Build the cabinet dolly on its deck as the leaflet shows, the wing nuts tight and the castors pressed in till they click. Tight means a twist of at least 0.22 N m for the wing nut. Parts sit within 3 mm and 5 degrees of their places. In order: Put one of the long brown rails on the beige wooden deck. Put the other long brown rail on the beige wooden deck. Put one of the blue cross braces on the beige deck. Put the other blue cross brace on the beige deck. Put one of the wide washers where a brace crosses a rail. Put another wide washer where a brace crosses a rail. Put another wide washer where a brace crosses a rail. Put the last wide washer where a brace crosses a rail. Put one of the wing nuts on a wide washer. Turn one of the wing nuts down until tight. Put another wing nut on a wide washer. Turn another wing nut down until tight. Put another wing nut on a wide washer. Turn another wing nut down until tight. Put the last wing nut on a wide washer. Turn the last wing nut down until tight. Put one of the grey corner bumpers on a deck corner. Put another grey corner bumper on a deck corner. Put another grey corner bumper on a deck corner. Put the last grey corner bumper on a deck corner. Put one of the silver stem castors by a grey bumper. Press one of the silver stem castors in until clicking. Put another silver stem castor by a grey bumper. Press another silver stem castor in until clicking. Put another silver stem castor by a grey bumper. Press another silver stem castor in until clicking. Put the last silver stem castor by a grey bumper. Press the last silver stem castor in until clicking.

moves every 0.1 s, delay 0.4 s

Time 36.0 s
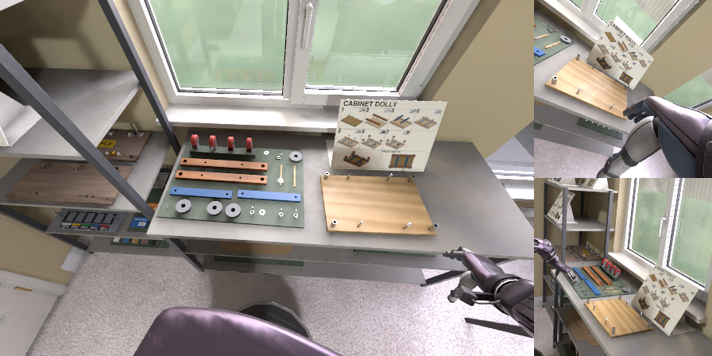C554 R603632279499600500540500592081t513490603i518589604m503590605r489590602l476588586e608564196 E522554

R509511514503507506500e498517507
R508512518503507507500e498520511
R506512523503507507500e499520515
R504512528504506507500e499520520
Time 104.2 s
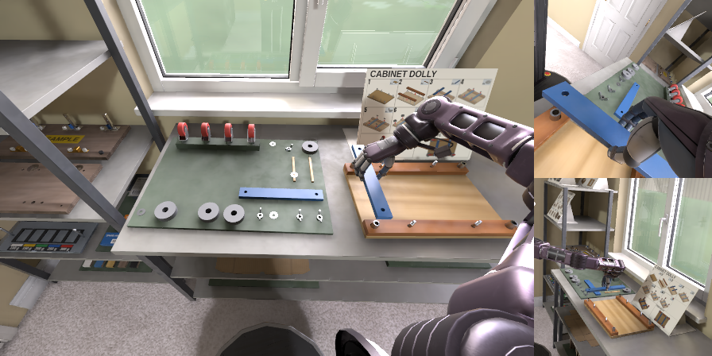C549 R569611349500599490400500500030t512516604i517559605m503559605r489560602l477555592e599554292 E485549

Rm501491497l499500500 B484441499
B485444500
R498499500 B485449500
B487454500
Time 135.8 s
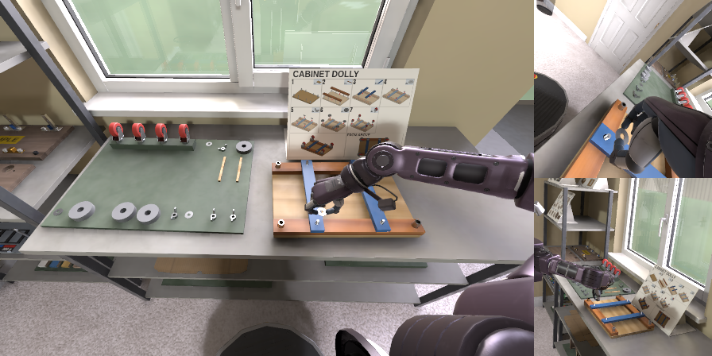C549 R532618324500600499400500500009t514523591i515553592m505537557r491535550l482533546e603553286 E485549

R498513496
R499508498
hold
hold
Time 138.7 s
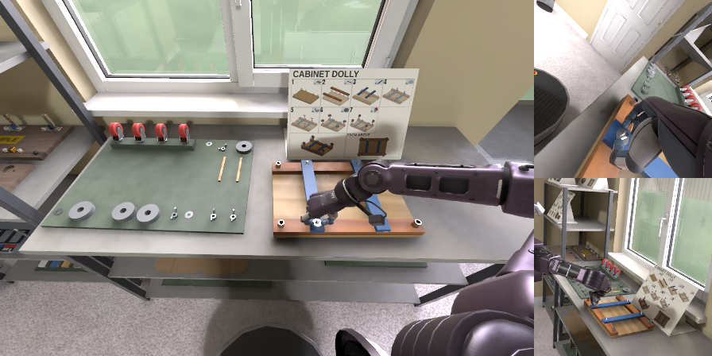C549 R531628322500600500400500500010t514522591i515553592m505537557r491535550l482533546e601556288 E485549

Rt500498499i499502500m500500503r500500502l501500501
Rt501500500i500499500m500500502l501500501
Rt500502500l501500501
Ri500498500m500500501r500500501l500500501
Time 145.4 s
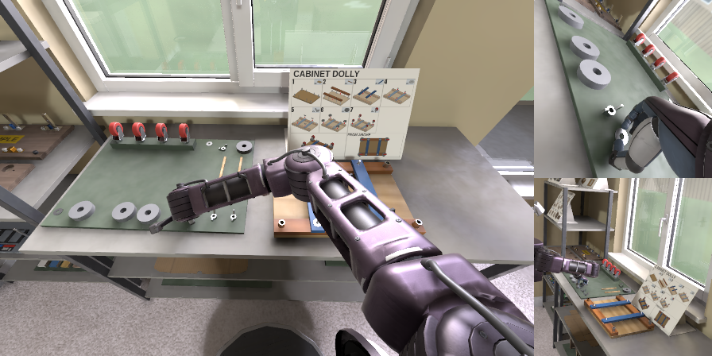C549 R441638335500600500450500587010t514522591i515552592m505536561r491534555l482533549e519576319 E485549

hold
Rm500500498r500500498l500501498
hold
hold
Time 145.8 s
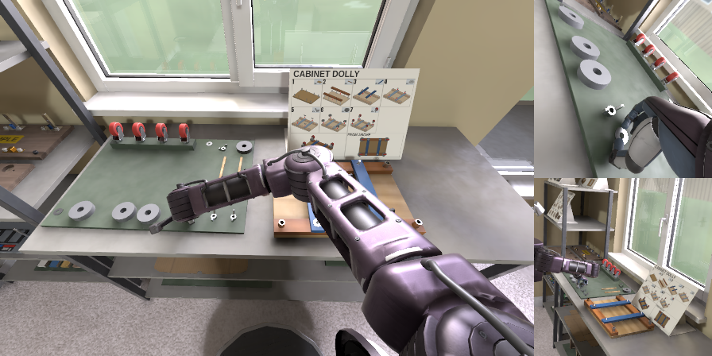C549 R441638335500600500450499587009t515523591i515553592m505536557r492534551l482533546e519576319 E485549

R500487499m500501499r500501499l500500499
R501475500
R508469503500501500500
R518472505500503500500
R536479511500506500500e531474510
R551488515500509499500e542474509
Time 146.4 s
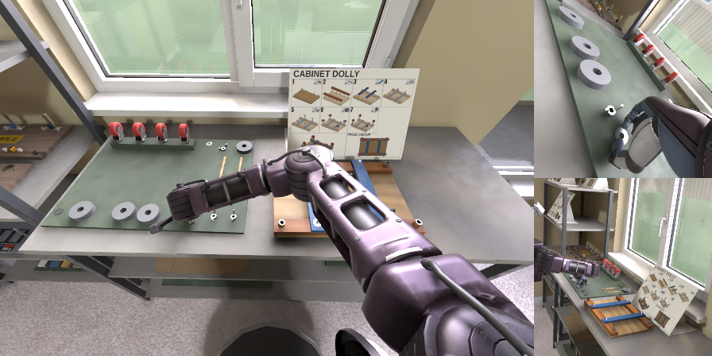C549 R441635335500600500450500587009t515523591i515553592m505537555r492534549l482534544e520573320 E485549

R560493518500510499500e550482505
R563494519499511500500e555492499
R564494520499511500500e556492495
R564494519500511499500e555492491
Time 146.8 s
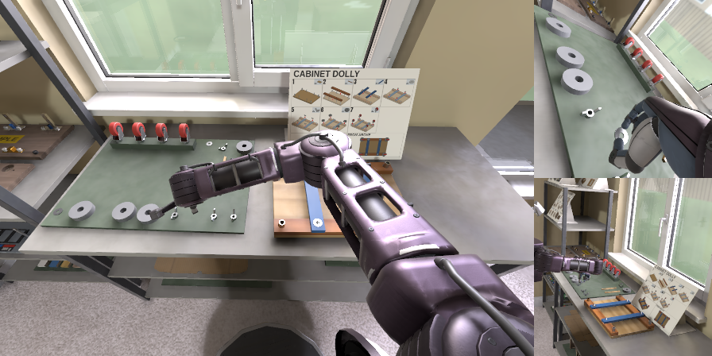C549 R452625338499600501456499590010t515523591i515553592m505537554r492535549l482534544e532564324 E485549

R563494519500511499500e551491488
R563494519500511499500
R562494519500510499500
R563494519500510499500
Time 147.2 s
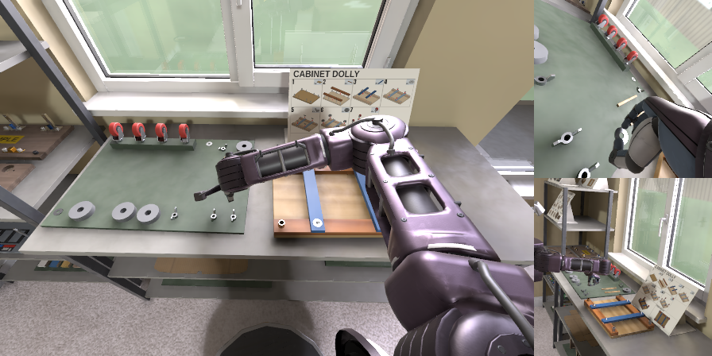C549 R478623346499600500470500595010t515523591i515553592m505537554r492535549l482534544e554561322 E485549

R562493519500510500500e542492476
R562493519500511500500e538493475
R562494519500511500500e534497474
R563496519500511499500
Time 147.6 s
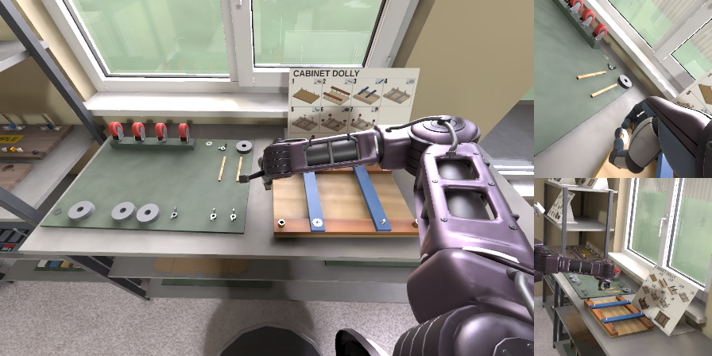C549 R504620354500600500484500599010t515523591i515553592m505537554r492535549l482534544e574558314 E485549

R562498518500511499500
R562499519500510499500
R562499519500510500500
R561499519500510500500
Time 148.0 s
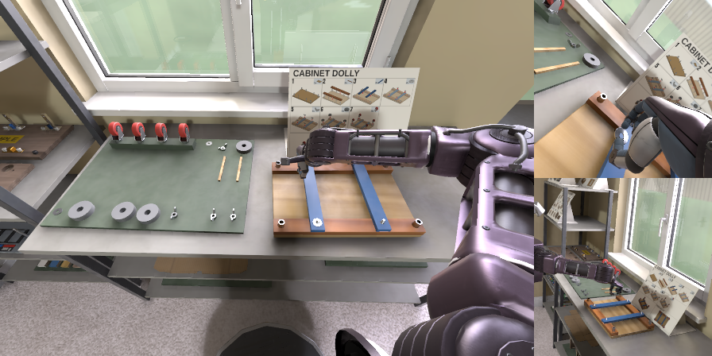C549 R530618362499600500500500600010t515523591i515553592m505537554r492535549l482534544e588557303 E485549

R555499517500510500500
R547500514501509499500
R535499510501506499500e503498497
R523499507501504499500e501498499
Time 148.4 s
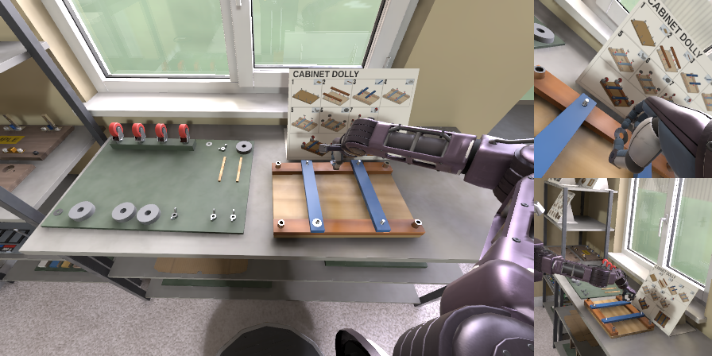C549 R556618370499600499514501599010t515523591i515553592m505537554r492535549l482534544e595557296 E485549

R511499504e500499500
R504499501e500498501
R500499499e500499500
R498499499500500500500
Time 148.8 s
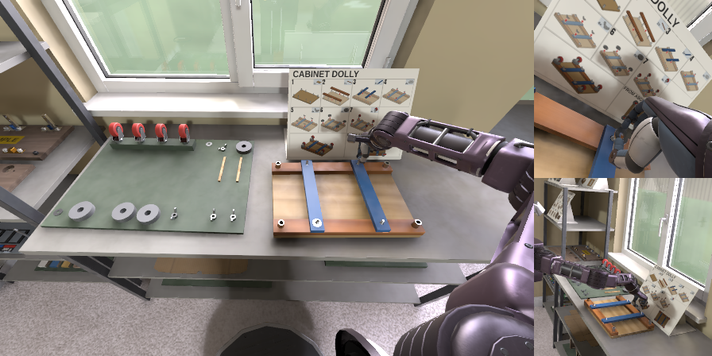C549 R574618376500600500525500597010t515523591i515553592m505537554r492535549l482534544e597556294 E485549

hold
hold
hold
hold
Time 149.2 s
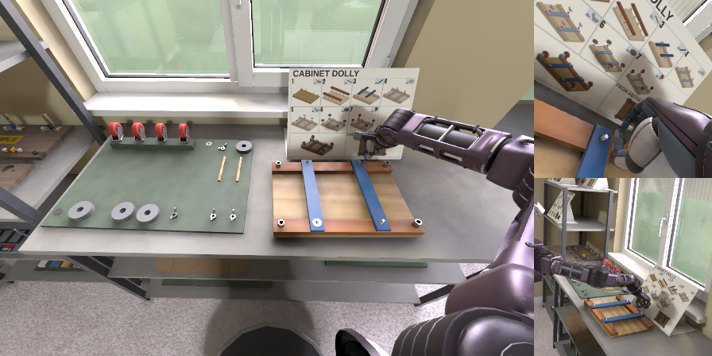C549 R576617377500600500526500597010t515523591i515553592m505537554r492535549l482534544e597555294 E485549

hold
R499499499
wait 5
R495505500
R491512501
R492514501
R496512500t499503499i501494497r500501499
R498507499
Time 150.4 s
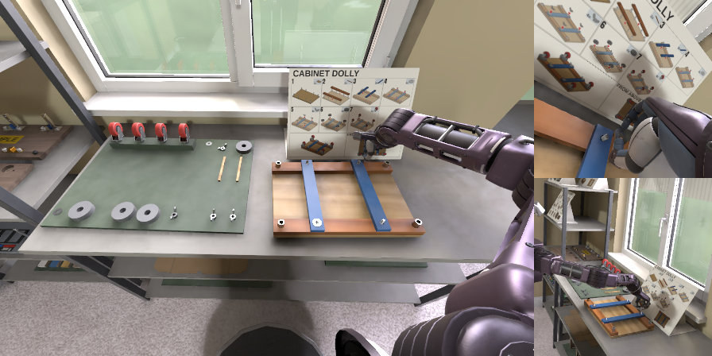C549 R576617377500600500526500597010t515523591i515553592m505537554r492535549l482534544e597556294 E485549

R499502499
hold
hold
hold
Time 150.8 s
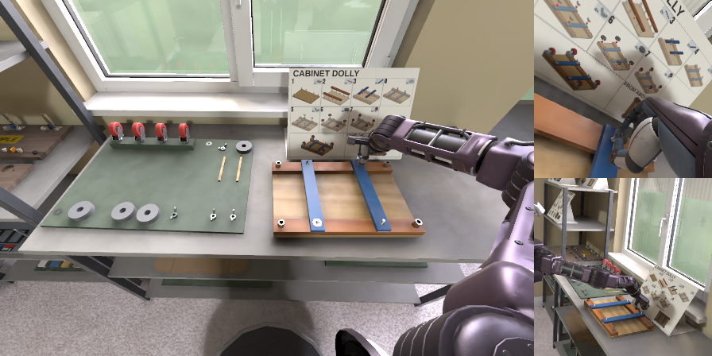C549 R574623377500600500526500597010t515523591i515553592m505537554r492535548l482534544e595557296 E485549

hold
R499502500
R500504500
R500505499
R499505499
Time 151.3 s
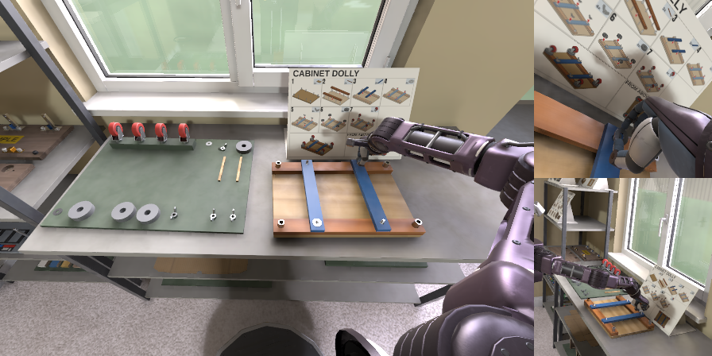C549 R574623377500600500526500597010t514523592i515553592m505537554r492536548l482534544e595557296 E485549

R499506499
R499497499
hold
hold
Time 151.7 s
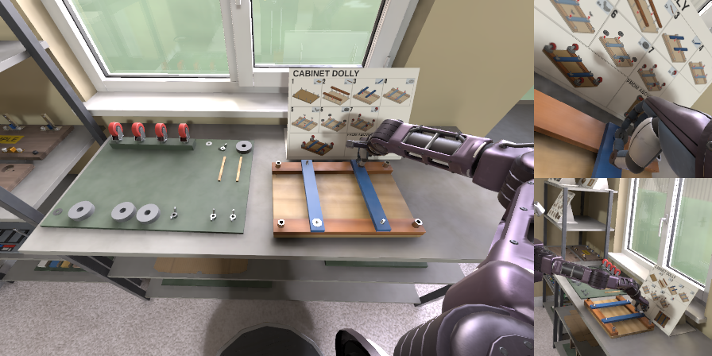C549 R574625377500600500526500597010t514523592i515553592m505537554r492536548l482534544e595558296 E485549

hold
hold
hold
R499501499
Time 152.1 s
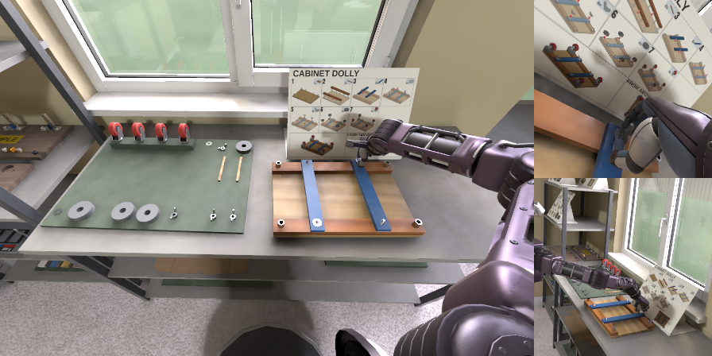C549 R574624377500600500526500597010t514523592i515553592m505537554r492536548l482534544e595558296 E485549

R499503499
R499504499
R499505499
R499505499t501504498
R499504499
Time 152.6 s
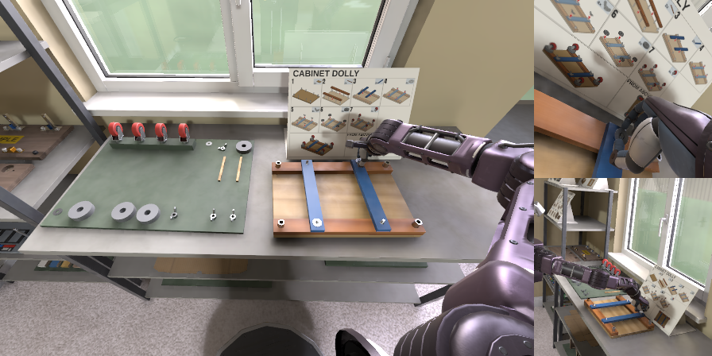C549 R574625377500600500526500597010t514523592i515553592m505537554r492536548l482534544e595558297 E485549

R499503499
R499502499
hold
hold
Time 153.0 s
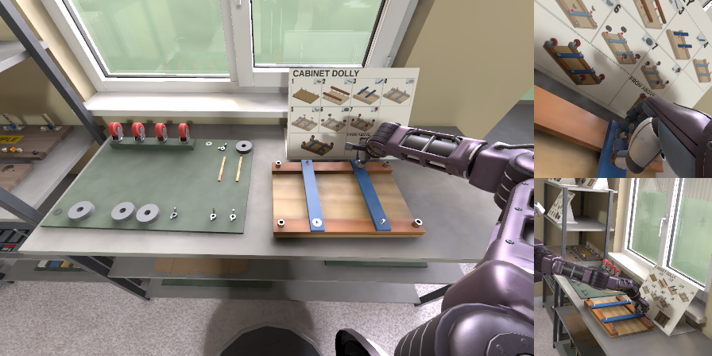C549 R574627377500600500526500597010t514523592i515553592m505537554r492536548l482534544e594559297 E485549

Rt500502499i500497499
Rt500501500i500499500
Rt500498500i500502500
Rt500496500i500504500
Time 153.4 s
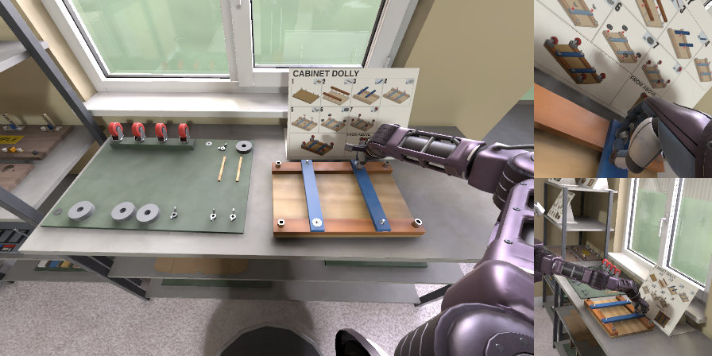C549 R574628377500600500526500597010t514523591i515553592m505537554r492536548l482534544e594559297 E485549

R500500499t499493500i499508500m500500501r500500501l500500501
Rt500493500i499509500m500499504r500499504
Ri499508500m500500505r500499503l501498503
Rt500499500i499505500m500500505r500500503l501499504
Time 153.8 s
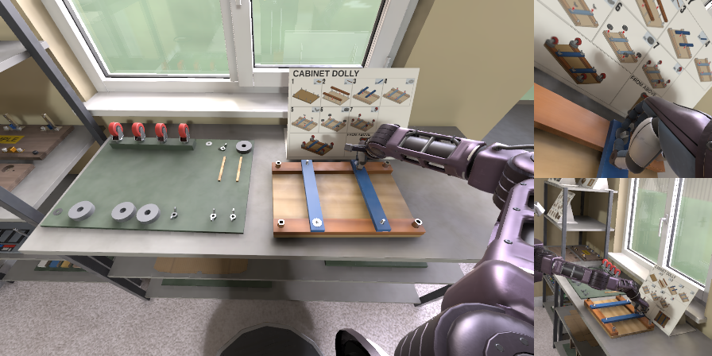C549 R574628377500600500526500597012t514522591i515554591m505537554r492536548l482534544e594559297 E485549

Rt500502500i499502500m500500505r500499505l501499505
Rt500506499i500495499m500500502r500499503l500500503
Rt501512497i502487496m500500499r500499500l500501500
Rt501518493i503481492m500500497l500500498
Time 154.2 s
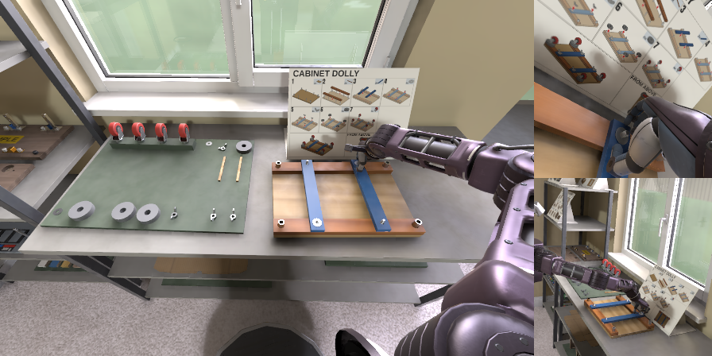C549 R574628377500600500526500597022t514515591i514563591m505537559r492535551l482533547e594559297 E485549

Rt500497500i500502501m500500501r500500501l500500501
Rm500500502l500500501
R499495499t500488504
R499485499t500495502m500500501l500500501
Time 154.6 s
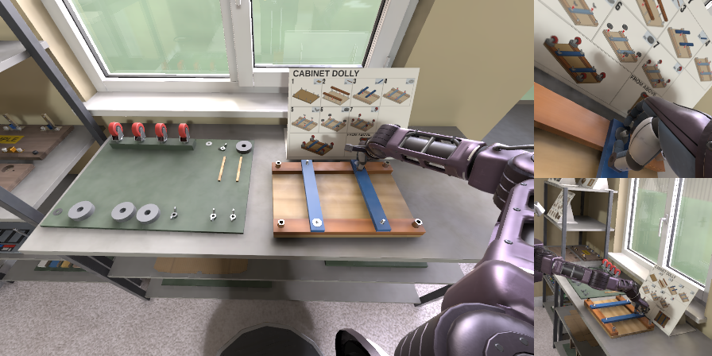C549 R574628377500600500526500597006t514526588i515552588m505537560r492534553l482533548e594559297 E485549

R498476497
R494472492
R488474486t499497500i499503500
R483482479
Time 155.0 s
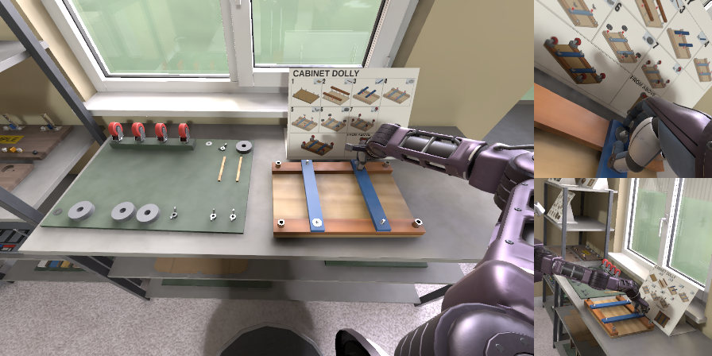C549 R574626377500600500526500597018t514518590i514560591m505537562r492534555l482533550e595558296 E485549

R481491476500501501500
R484495479
R489497486500500500500
R494499493
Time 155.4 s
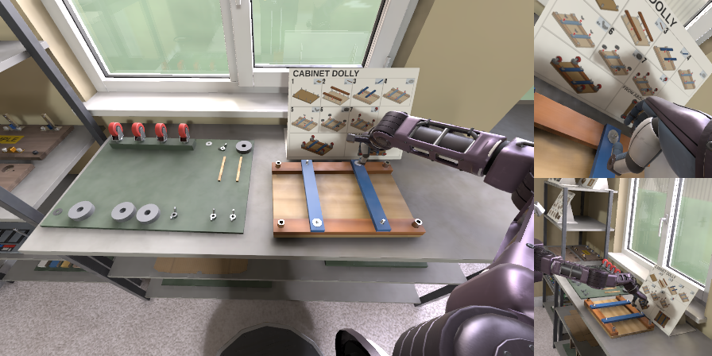C549 R570616372500600500526500597021t513516591i514562591m505537562r492534555l482533550e598556293 E485549

hold
hold
hold
B501501502
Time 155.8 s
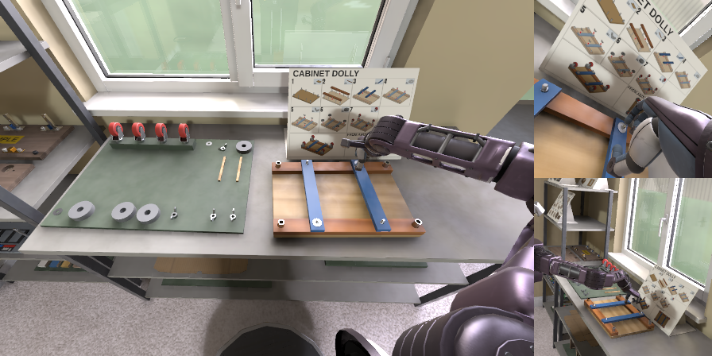C549 R565615366500600501527499596022t513515591i513563591m505537562r492534555l482533550e600556290 E485549

B504504511
B510509525
B516515540
B520520554
B524524564
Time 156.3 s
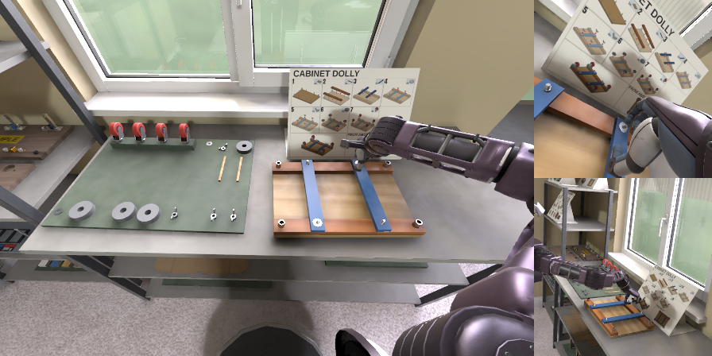C549 R565615366500600500527500596022t513515591i513563591m505537562r492534555l482533550e599556291 E485549

B527527572
B528528576
B528529577
B527528574
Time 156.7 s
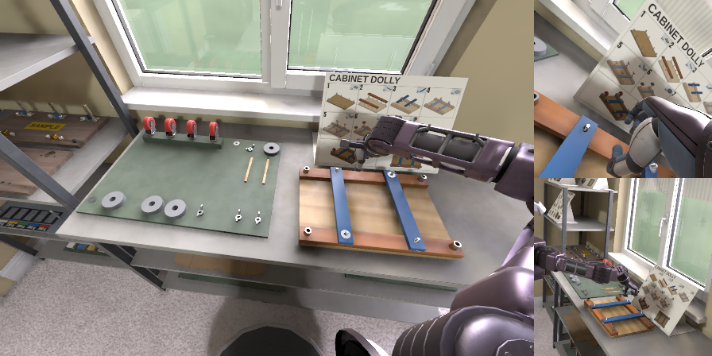C549 R565615366500600500527500596022t513515591i513563591m505537562r492534555l482533550e599556290 E485549

B525525567
B522522559
B518517547
B512512533
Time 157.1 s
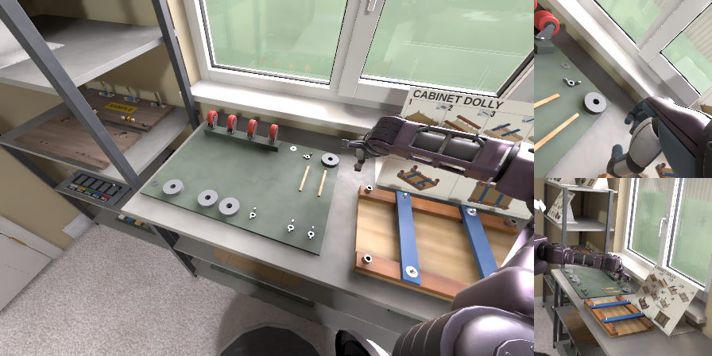C549 R565615366500600500527500596022t513515591i513563591m505537562r492534555l482533550e600556290 E485549

B506506518
hold
hold
hold
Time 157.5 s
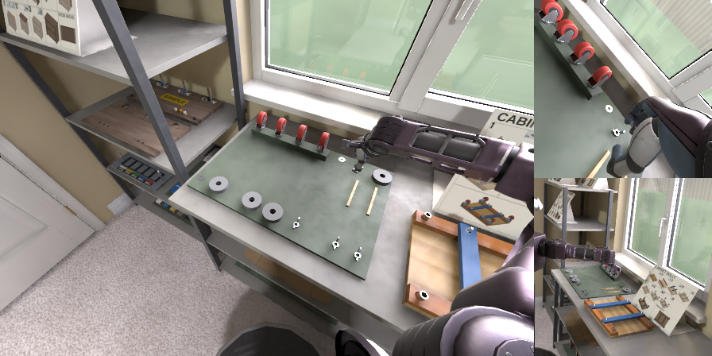C549 R565615366500600500527500596022t513515591i513563591m505537562r492534555l482533550e600555289 E485549

hold
R498500501
R500502510
R502506520
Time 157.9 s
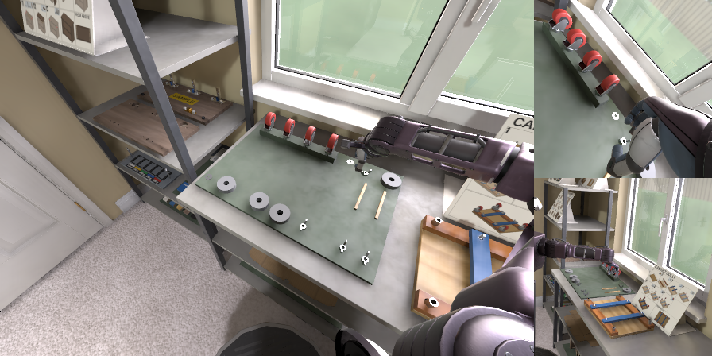C549 R565615366500600500527500596022t513515591i513563591m505537562r492534555l482533550e599556290 E485549

R503510533
R504513542500499500500
R504513542
R503510537
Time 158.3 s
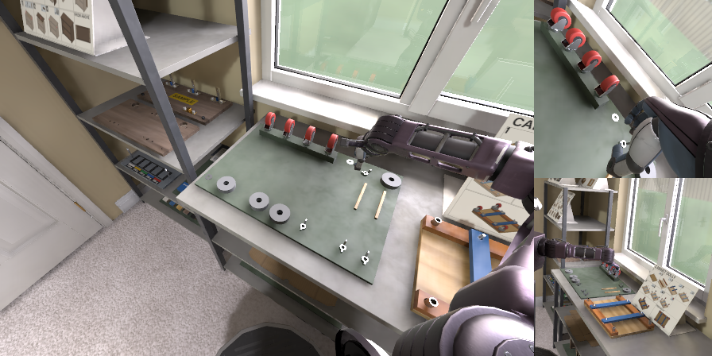C549 R566616370500600500527500596022t513515591i513563591m505537562r492534555l482533550e598556293 E485549

R502507527501500499500
R501504518
R501502509
hold
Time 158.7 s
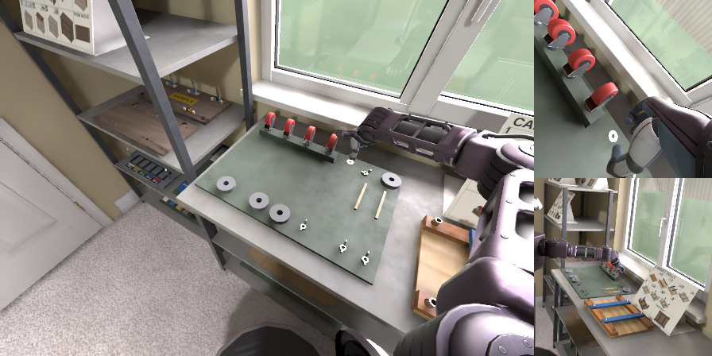C549 R567621386499600499526501597022t513515591i513563591m505537562r492534555l482533550e588559303 E485549

hold
hold
hold
R507510495
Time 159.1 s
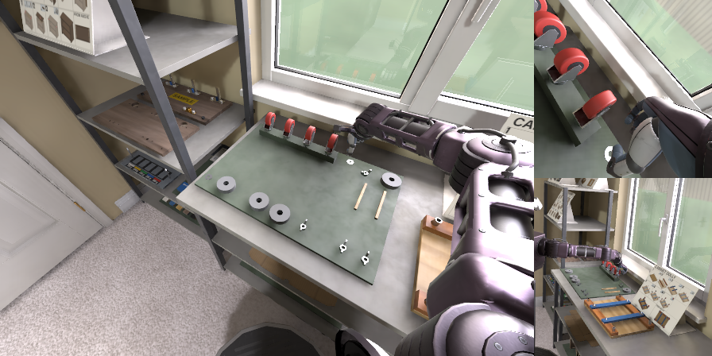C549 R568623392500600500526500597022t513515591i513563591m505537562r492534555l482533550e584561307 E485549

R514521491
R514528492e503508495
R507528495
R501522498
R499515499
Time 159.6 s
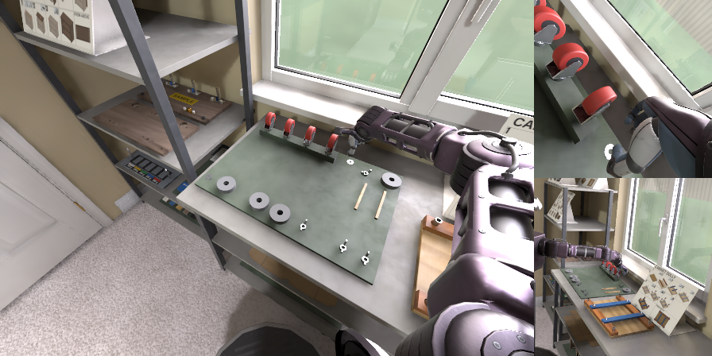C549 R571627390500600500526500597022t513515591i513563591m505537562r492534555l482533550e585562306 E485549

R500507499
hold
hold
hold
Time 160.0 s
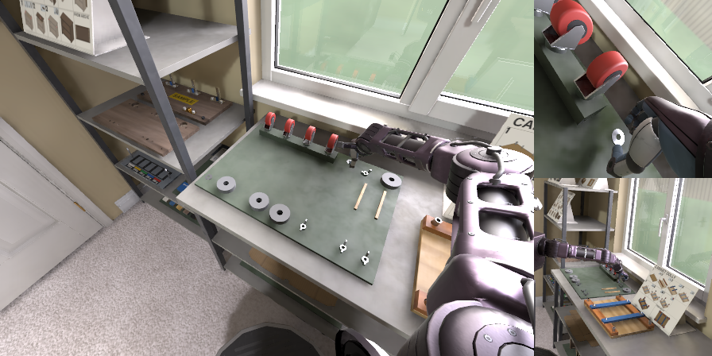C549 R573637389500600500526500597022t513515591i513563591m505537562r492534555l482533550e584566306 E485549

hold
R498500499
Rt501505500i501495501
hold
Ri501495500
Rt500503500i500495500
Ri500495500
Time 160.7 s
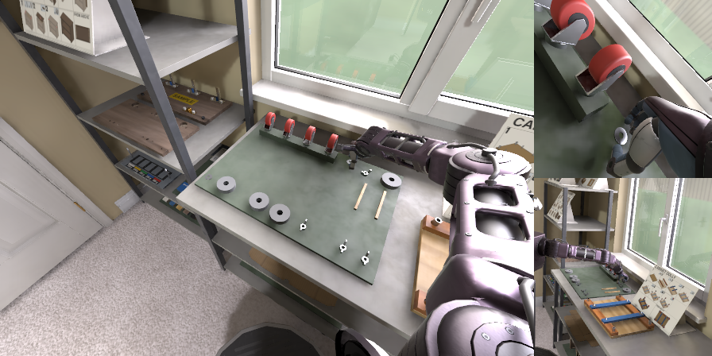C549 R573638389500600500526500597022t513515591i513563591m505537562r492534555l482533550e583566306 E485549

Rt500498500i501495500
Rt500496500i501495500
Ri501495500
Ri500495500
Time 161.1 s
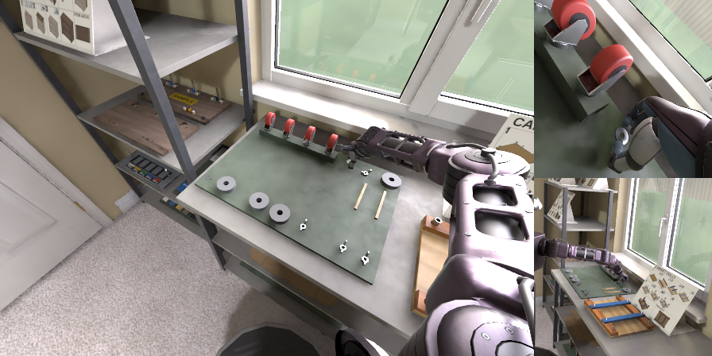C549 R573638389500600500526500597014t514520591i514557592m505537562r492534555l482533550e583566306 E485549

Ri500495500
Ri500495500
Rt500502499i500499499
R500500499t500505499i501497498m500500499r500500499l501500499
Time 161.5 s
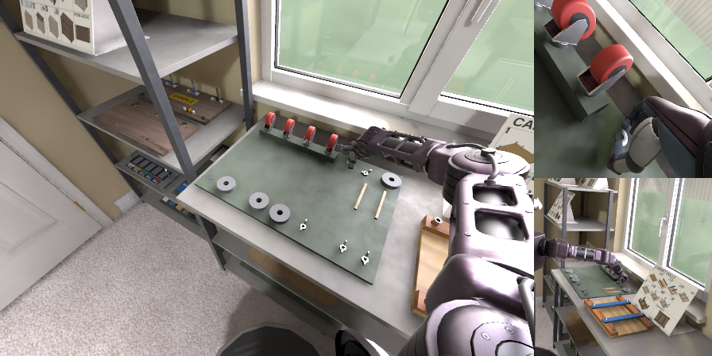C549 R573638389500600500526500597014t514517591i515551592m505537562r492534555l482533550e583566306 E485549

R500501499t500506498i501496497m500500497r500500497l501500498
hold
R499501499m500500497l500500498
Rt500503498m500500497r500500498l500500498
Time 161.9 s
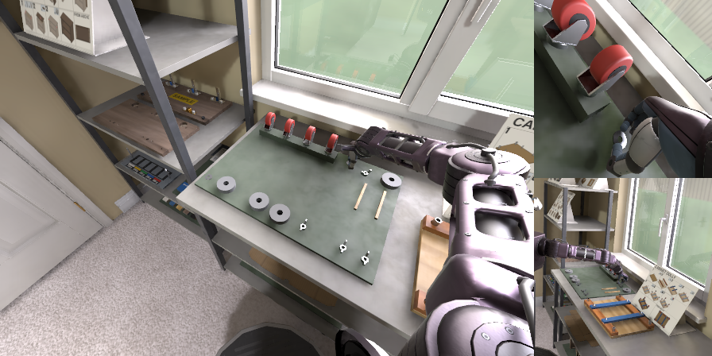C549 R573638389500600500526500597013t514517591i515549593m505537562r492534555l482533550e583566306 E485549

Rr500500498
hold
Rm500500497r500500498l500500498
hold
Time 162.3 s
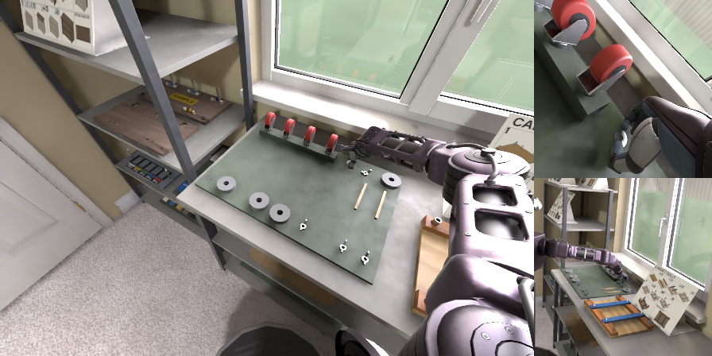C549 R573638389500600500526500597012t514519591i515551593m505537558r492534552l482533547e583566307 E485549

R499493499
R499480499
R502469496r500501499l500501499
R507465490500499500500
R517469478500497500500
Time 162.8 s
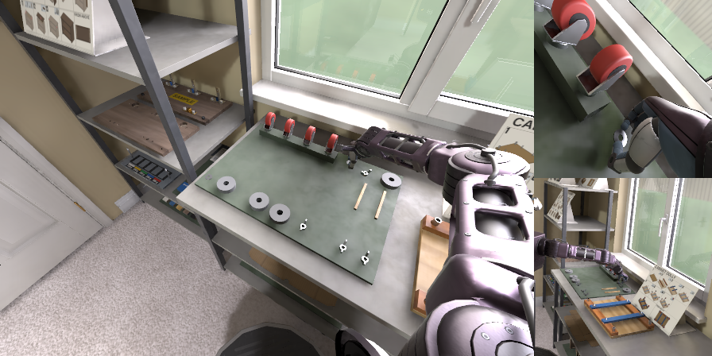C549 R573637389500600500526500597012t514519591i515551593m505537555r492534550l482533545e584566306 E485549

R529476464500496500500
R537483453500496500500m500501500r499501499l500501499
R541485448499495500500
R542486447499495501500
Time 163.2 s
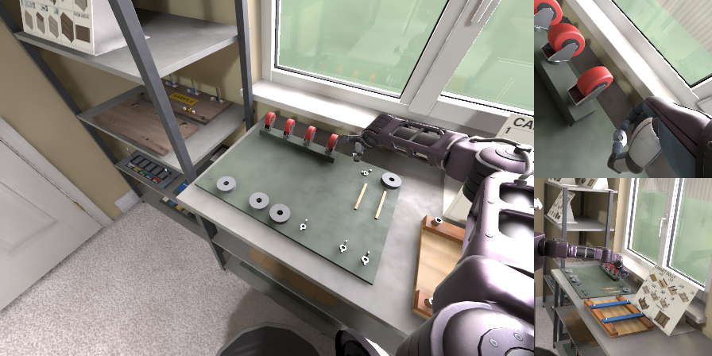C549 R576624385500600500524500597012t514519591i515551593m505537554r492535549l482534544e591560300 E485549

R541486448500495501500
R542486447500495500500
R542485447499494500500e516494442
R542487447499494500500e510497443
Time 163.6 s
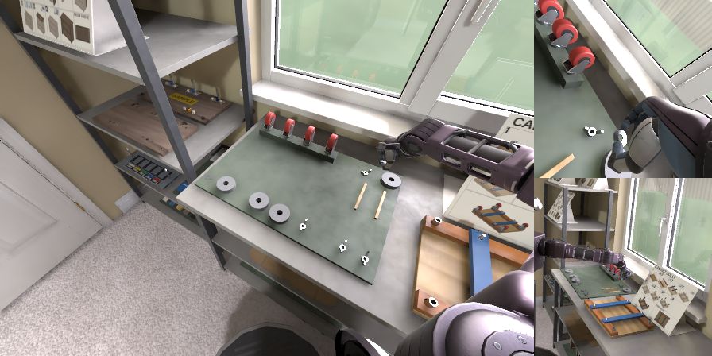C549 R592618365500600500518500598012t514519591i515551593m505538554r491535548l482535544e606556279 E485549

R542490447499495500500e506498446
R543494447500495500500e502499450
R542500448500495501500e498502455
R539508451499495501500e496506462
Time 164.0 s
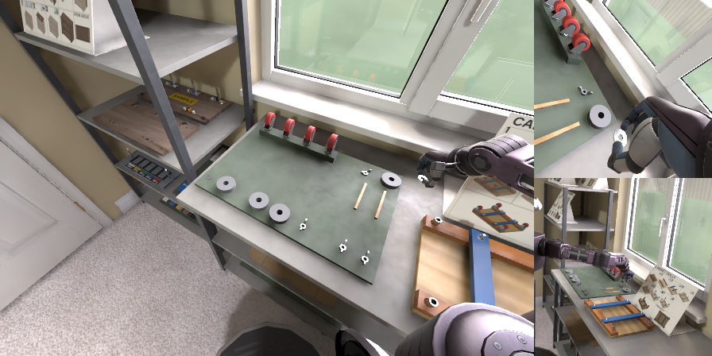C549 R609611344500600500510500599012t514519591i515551593m505538554r491535548l482535543e612553255 E485549

R534514457499496500500e496510472
R527515467499496499500t500503499i500496499
R519511477t500503500i500497500
R510506487500499500500t500504501i500498502m500499508r500498508l501498507
